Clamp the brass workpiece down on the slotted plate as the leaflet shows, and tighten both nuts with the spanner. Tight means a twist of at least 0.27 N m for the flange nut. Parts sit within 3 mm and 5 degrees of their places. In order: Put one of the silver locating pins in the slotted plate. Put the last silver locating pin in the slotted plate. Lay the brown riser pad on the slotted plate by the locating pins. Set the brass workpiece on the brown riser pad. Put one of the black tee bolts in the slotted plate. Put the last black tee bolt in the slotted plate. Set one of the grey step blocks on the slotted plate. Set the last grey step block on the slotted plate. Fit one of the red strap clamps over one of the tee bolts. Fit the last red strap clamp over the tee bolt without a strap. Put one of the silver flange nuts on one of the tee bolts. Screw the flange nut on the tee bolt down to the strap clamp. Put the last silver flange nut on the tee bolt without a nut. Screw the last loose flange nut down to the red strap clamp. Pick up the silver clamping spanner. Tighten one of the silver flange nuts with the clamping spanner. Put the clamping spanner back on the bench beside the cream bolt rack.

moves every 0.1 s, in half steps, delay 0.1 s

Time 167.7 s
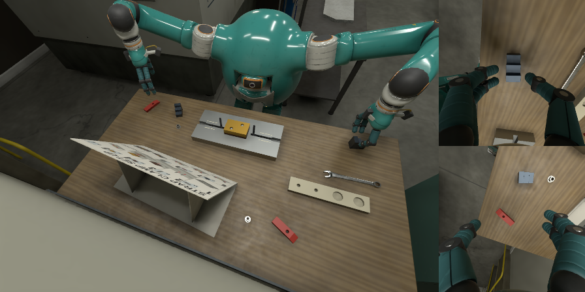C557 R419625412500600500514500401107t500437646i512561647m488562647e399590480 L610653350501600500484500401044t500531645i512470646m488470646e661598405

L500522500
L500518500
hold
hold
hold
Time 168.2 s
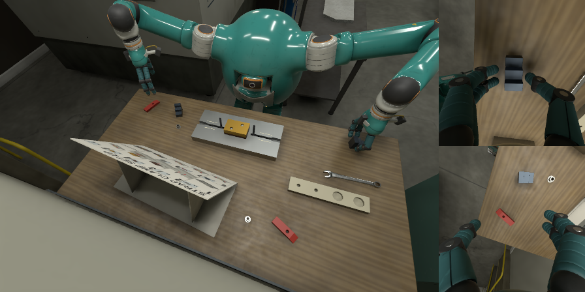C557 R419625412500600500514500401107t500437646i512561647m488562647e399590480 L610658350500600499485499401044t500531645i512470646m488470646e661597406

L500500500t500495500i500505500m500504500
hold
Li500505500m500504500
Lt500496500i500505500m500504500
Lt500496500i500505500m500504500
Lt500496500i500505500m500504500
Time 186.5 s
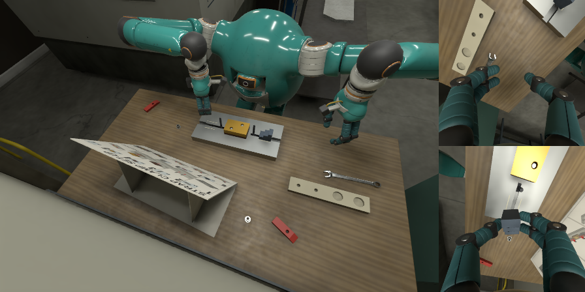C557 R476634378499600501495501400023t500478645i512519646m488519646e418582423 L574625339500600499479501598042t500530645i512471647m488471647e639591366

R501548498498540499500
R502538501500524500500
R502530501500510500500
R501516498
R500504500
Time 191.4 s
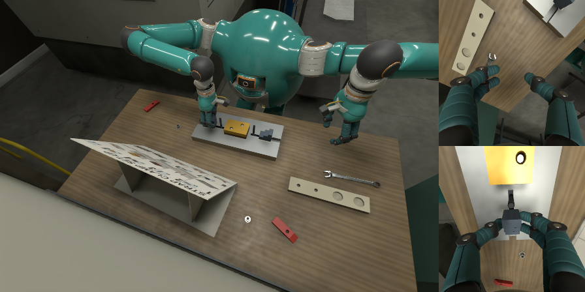C557 R479648377499600500468499405023t500479645i512520647m488520647e418588420 L573625339500600499479501598042t500530645i512471647m488471647e639592366

R499462502500478500500e502484507
R497472500500458500500
R498484499500442500500
R498488499500430500500
R500488500500424500500
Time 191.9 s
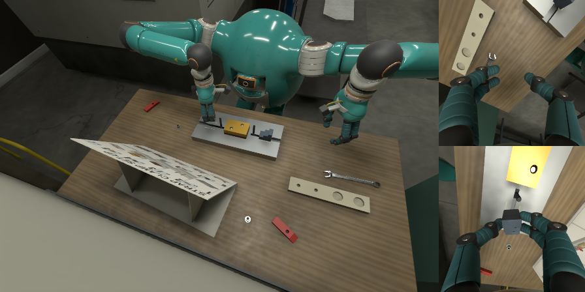C557 R478640377500600499503499400023t500479645i512520647m488520647e418585421 L573625339500600499479501598042t500530645i512471647m488471647e639591366

R499488502500422500500
R499488502500422500500e496510499
R495490503500422500500e496506502
R493492502500422500500
R490494502500422500500
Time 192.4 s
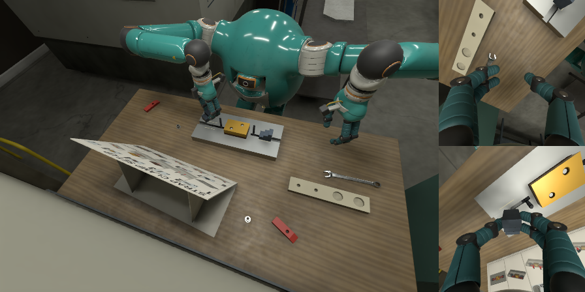C557 R478637378501600499569499427023t500479645i512520647m488520647e417588421 L573625339500600499479501598042t500530645i512471647m488471647e639591366

R490494502500422500500
R489498504499422502500
R489498504499422502500e491512505
R489498504502422501500e496508502
R487498503502422501500
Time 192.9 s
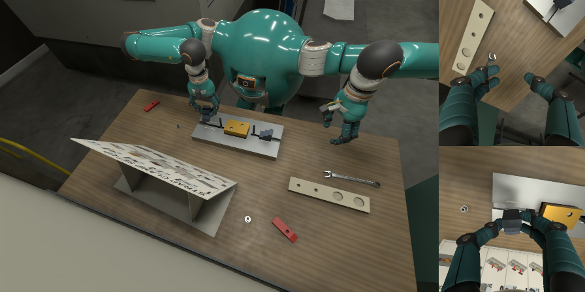C557 R475637379501600499600499492023t500479645i512520647m488520647e415593421 L573625339500600499479501598042t500530645i512471647m488471647e639591366

R490498502500420500500
R492496501500422500500
R498498499500422500500e502494501
R504500498500422500500e503484503
R507502498499422502500
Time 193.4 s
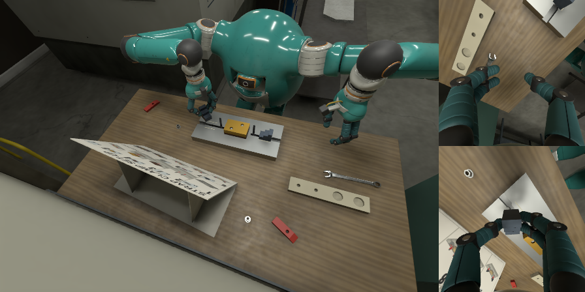C557 R473637379501600500580499560023t500479645i512520647m488520647e414596422 L573625339500600499479501598042t500530645i512471647m488471647e639592366

R507506498500426500500
R505506497500438500500
R503508497500452500500
R501522498500472500500
R500538500500490500500
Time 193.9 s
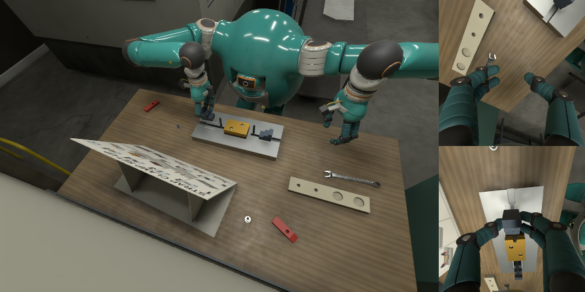C557 R474639378500600501535499594023t500479645i512520647m488520647e414598419 L573625339500600499479501598042t500530645i512471647m488471647e639591366

R500538503e491516505
R500530503e495510503
R502516501e496508502
R500504500e500502500
R500498500
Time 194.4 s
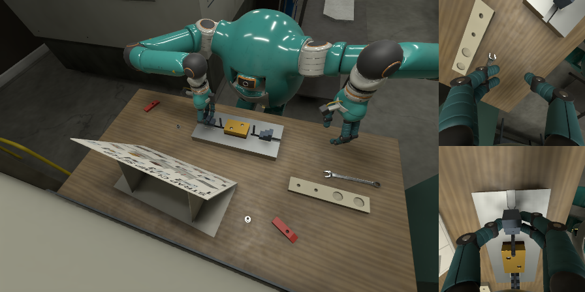C557 R474647378500600501533499594023t500479645i512520647m488520647e413602420 L573625339500600499479501598042t500530645i512471647m488471647e639592366

hold
R500500500
R500504500498498499500
R501510498500498497500
R501510498
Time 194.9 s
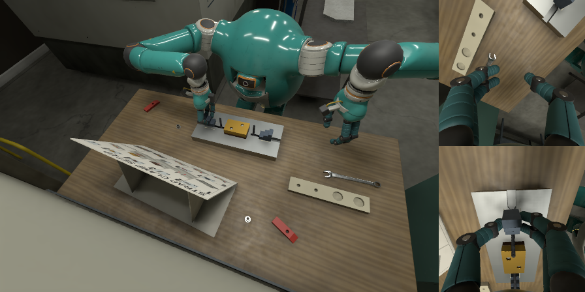C557 R474648378501600500532500595023t500479645i512520647m488520647e413603420 L573625339500600499479501598042t500530645i512471647m488471647e639591366

R501508498
R502508501
R502508501
R500504500
hold
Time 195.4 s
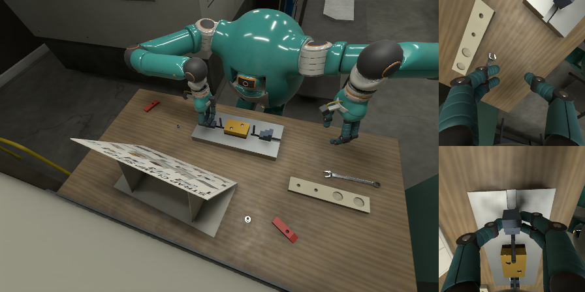C557 R475651378502600500532499595023t500479645i512520647m488520647e413605420 L573625339500600499479501598042t500530645i512471647m488471647e639591366

hold
R500500500t500505499i500496499m500496499
Rt500501500i500499500m500499500
R502500501t500499500i500502500m500502500
Rt500497500i500503500m500503500
Rt500496500i500504500m500504500
Rt500493500i500508500m500508500
Ri500506500m500506500
hold
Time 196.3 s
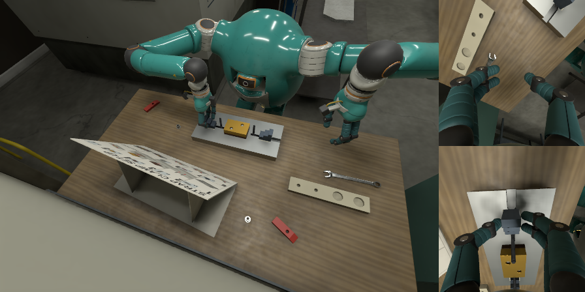C557 R475651378502600500532499595034t500474646i512525647m488525647e413605420 L573625339500600499479501598042t500530645i512471647m488471647e639591366

hold
hold
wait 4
R500476500
R500452500
R499432502500504500500
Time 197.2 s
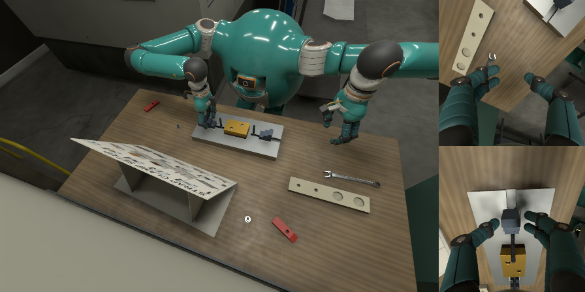C557 R475649378502600500532499595041t500470646i512529647m488529647e413604420 L573625339500600499479501598042t500530645i512471647m488471647e639591366

R493430505500510500500e504444514 Le500502500
R473444517500526500500e487442538
R450466529500542500500e472460557
R430482539500552500500e459480573
R420494541502558501500e456492580
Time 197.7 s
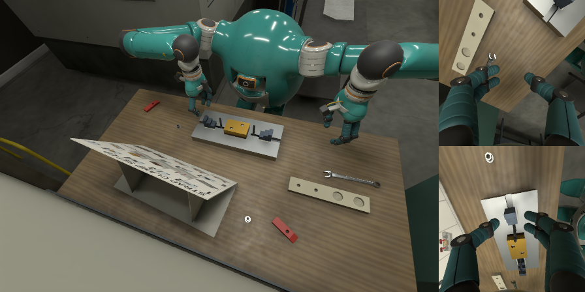C557 R469634382502600500549499587041t500470646i512529647m488529647e411592427 L574625339500600500479500598042t500530645i512471647m488471647e639592366

R416498543502562501500e460496584
R418500544502562501500e463498591
R419500545500562500500
R419500545500562500500
R419502545502562501500
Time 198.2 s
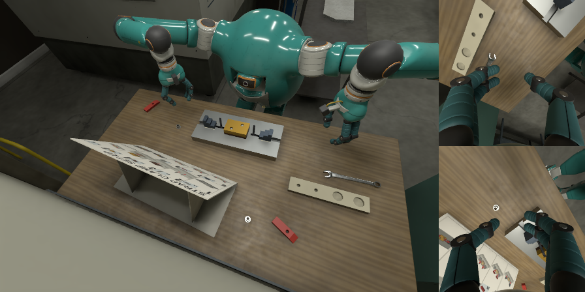C557 R447633393501600499588499547041t500470646i512529647m488529647e400591451 L574625339500600499479501598042t500530645i512471647m488471647e639591366

R419502543502560501500
R421500544502560501500
R422500545502562501500
R418500547502562501500
R415502547502560501500
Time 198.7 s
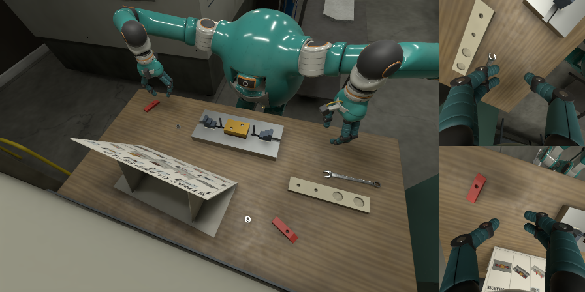C557 R426633406501600499600499491041t500470646i512529647m488529647e398592473 L573625339500600499479501598042t500530645i512471647m488471647e639591366

R419510545500560500500
R428522542500556500500
R448534530502546501500
R467540515502536501500
R485538506502522501500
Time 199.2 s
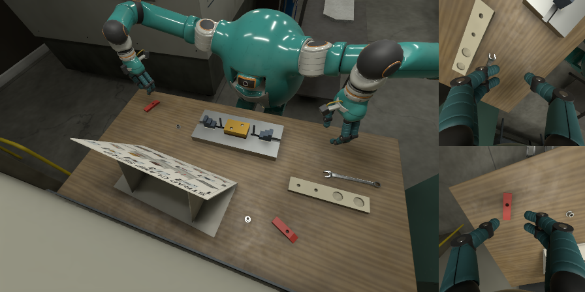C557 R406638417500600500581499442041t500470646i512529647m488529647e400593490 L573625339500600499479501598042t500530645i512471647m488471647e639591366

R495530503500510500500
R500516503
hold
hold
hold
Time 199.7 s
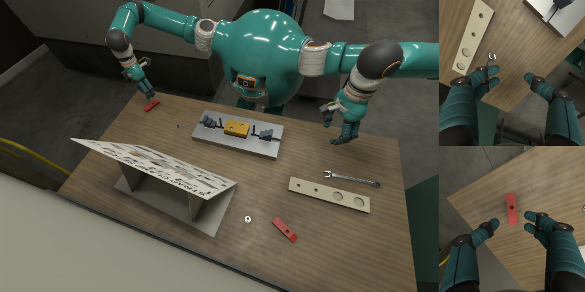C557 R404644418500600500575500434041t500470646i512529647m488529647e400593492 L573625339500600499479501598042t500530645i512471647m488471647e639591366

hold
Rm500501500
Rt500493502i500507502m500507502
Rt500479504i500521503m500521503
Rt500466503i500533502m500533502
Rt500464498i500533499m500533499
Rt500475496i500526496m500526496
Rt500486496
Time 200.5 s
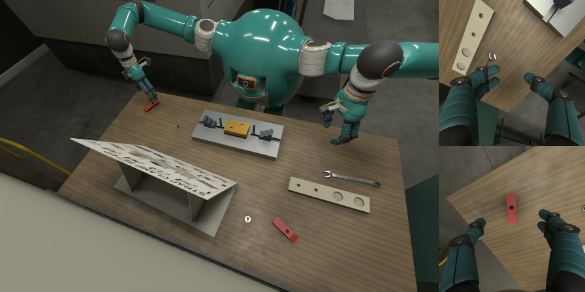C557 R404644418500600500575500434104t500438650i512559650m488560650e400593492 L573625339500600499479501598042t500530645i512471647m488471647e639591366

hold
hold
R500512500t500504500i500496500m500496500
R501522498t500512500i500488500m500488500
R501526498i500488500
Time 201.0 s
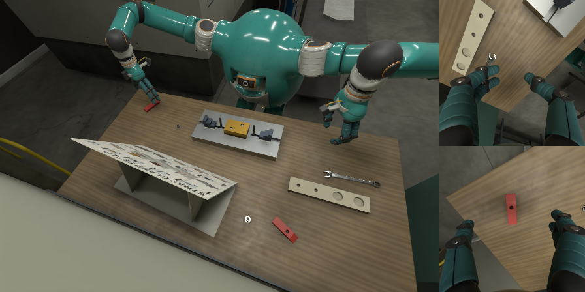C557 R404645418500600500575500434126t500426646i512572647m488572647e400593492 L573625339500600499479501598042t500530645i512471647m488471647e639591366

R498524499t500510499i500489499m500490499
R498522499t500507499i500489499m500490499
R501522498t500506500i500489500m500489500
R501522498t500506500i500487500m500488500
R500522500t500507500i500487495m500487497
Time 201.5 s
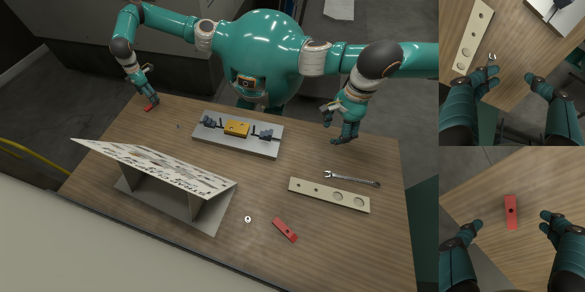C557 R404651418501600500575500434095t500441646i512553646m488554646e400594492 L573625339500600499479501598042t500530645i512471647m488471647e639591366

R499522502t500508500i500488491m500488493
R499522502t500509500i500487485m500487486
Rt500509498i500489489m500488487
R500504500t500509494i500496493m500491491
Rt500509490i500497498m500497497
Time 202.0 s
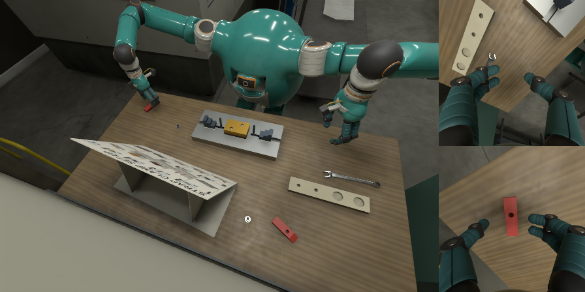C557 R404657418501600500575500434062t500453645i512531633m488533634e400595492 L573625339500600499479501598042t500530645i512471647m488471647e639591366

Rt500511487m500498499
Rt500511489i500498500
Rt500505499i500498499m500497499
Rt500496504i500499500m500499500
Rt500499499
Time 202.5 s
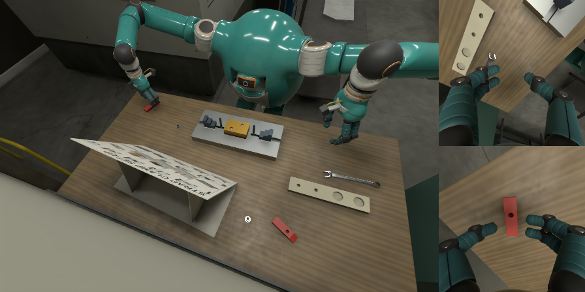C557 R404657418500600500575500434042t500469631i512528631m488528630e400595492 L573625339500600499479501598042t500530645i512471647m488471647e639591366

Rt500502495
R498504499t500505496
R498514499t500500499i500499500m500499500
R498526499500498500500t500502500i500500499m500501500
R498530499i500501500
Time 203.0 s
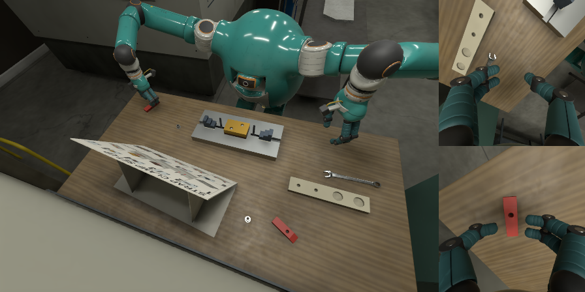C557 R404658418500600500575500434041t500470630i512528631m488528630e400595492 L573625339500600499479501598042t500530645i512471647m488471647e639591366

R500530500500498500500i500501500m500501500
R500524500
R501518498
hold
R500504500
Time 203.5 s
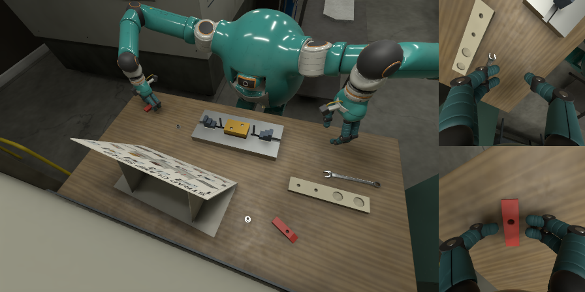C557 R404665417500600500576500435040t500471630i512528630m488528630e399597491 L573625339500600499479501598042t500530645i512471647m488471647e639591366

Rt500502500i500499500m500498500
Rt500505500i500495500m500495500
hold
Ri500495500m500495500
Rt500502500i500495500m500495500
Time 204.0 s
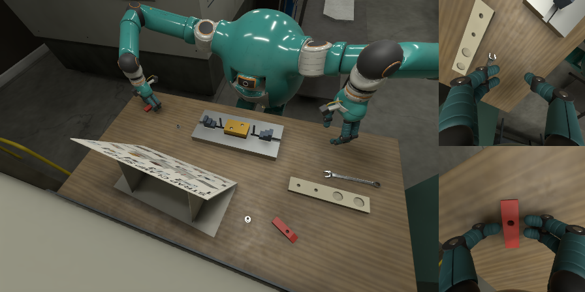C557 R404665417500600500576500435033t500475630i512525630m488525630e399597491 L573625339500600499479501598042t500530645i512471647m488471647e639591366

Rt500502500i500495500m500495500
Rt500503499i500495500m500495500
Rt500503499i500495500m500495500
Rt500504500i500495500m500495500
Ri500495500m500500501
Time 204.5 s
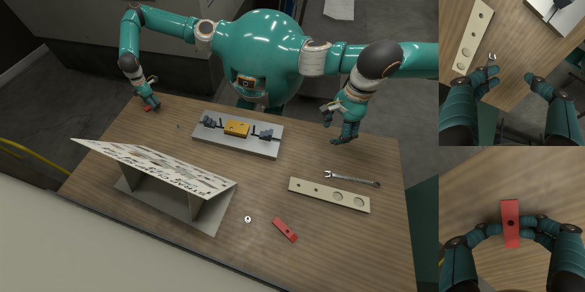C557 R404665417500600500576500435023t500478629i512518630m488518631e399597491 L573625339500600499479501598042t500530645i512471647m488471647e639591366

Rt500501499i500499499m500499499
Rt500503498i500498498m500497498
Rt500505496i500496497m500495497
Rt500505497
Rt500506498i500494498m500494498
R500498500t500506498
hold
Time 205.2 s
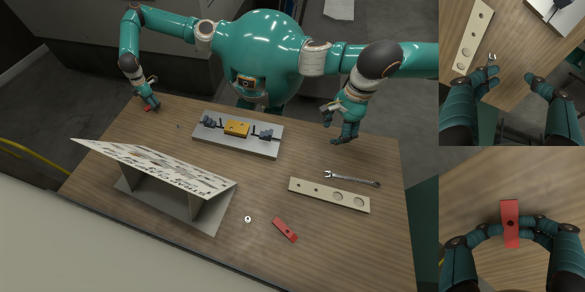C557 R404665417500600500576500435019t500480629i512516630m488516630e399597491 L573625339500600499479501598042t500530645i512471647m488471647e639591366

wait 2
R500474500500502500500
R501448498500508500500
R507418495500520500500
R515398491500530500500
R534394481500534500500
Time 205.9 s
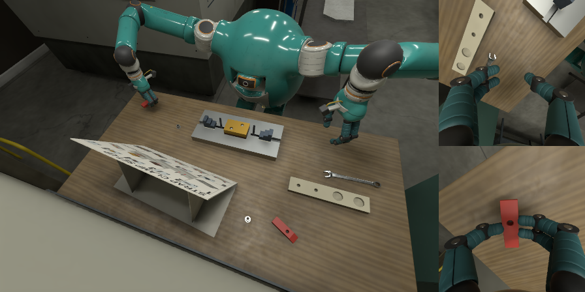C557 R404655417500600500571500429019t500480629i512516630m488516631e399595492 L573625339500600499479501598042t500530645i512471647m488471647e639591366

R554408472502536501500e493484451
R580442459502538501500e491486431
R600476450500538500500e491490418
R608496446501538498500e494494405
R608500443500540500500e502492396
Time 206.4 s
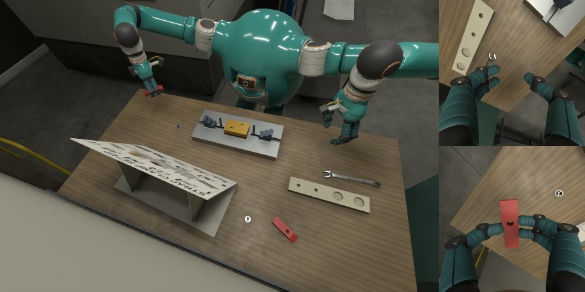C557 R421636408500600500543500410019t500480629i512516630m488516631e398592477 L573625339500600499479501598042t500530645i512471647m488471647e639591366

R608504446500540500500e510490395
R608502446498538499500e518490396
R608500446498538499500e529488392
R609500444498540499500e540484391
R608500443500540497500e550478397
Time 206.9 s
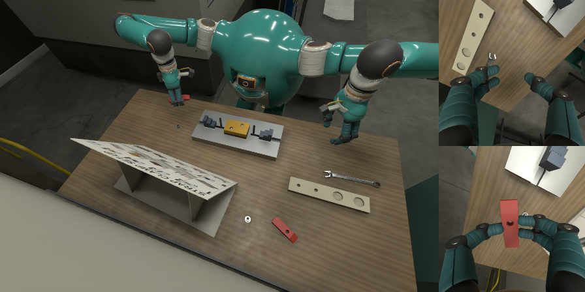C557 R451636393499600500509500400019t500480629i512516630m488516631e402589448 L573625339500600499479501598042t500530645i512471647m488471647e639591366

R605496441498538499500
R597498447500536500500
R587500452500532500500
R571506463498526499500
R554512472498518499500
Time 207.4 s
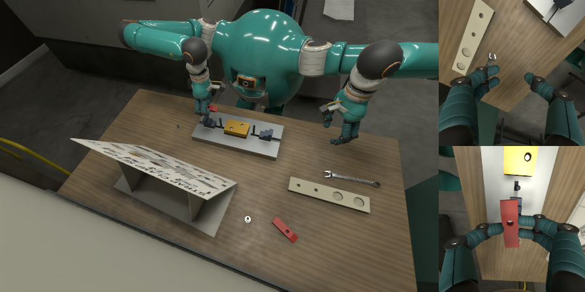C557 R478636379499600501475501403019t500480629i512516630m488516631e418584422 L573625339500600499479501598042t500530645i512471647m488471647e639591366

R531520484498512499500
R515524491
R505518497
hold
hold
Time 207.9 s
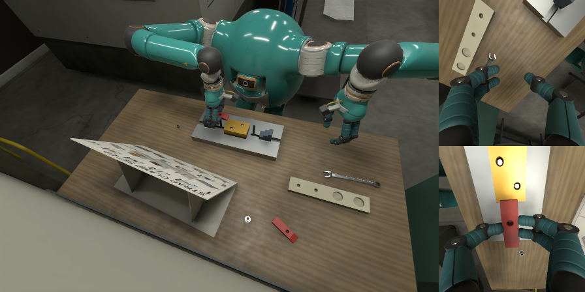C557 R486641374500600500466500406019t500480629i512516630m488516631e423586415 L573625339500600499479501598042t500530645i512471647m488471647e639591366

hold
R497500500
R497504500
R497508500502500501500
R497508500500500503500
R497508500e500494503
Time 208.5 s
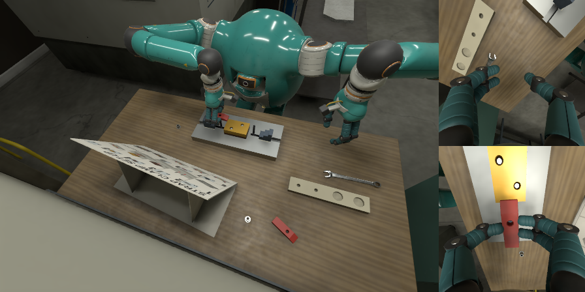C557 R485642374500600500466500406019t500480629i512516630m488516631e423586415 L573625339500600499479501598042t500530645i512471647m488471647e639591366

R500508500
R500506500
R500508500
R499508502
hold
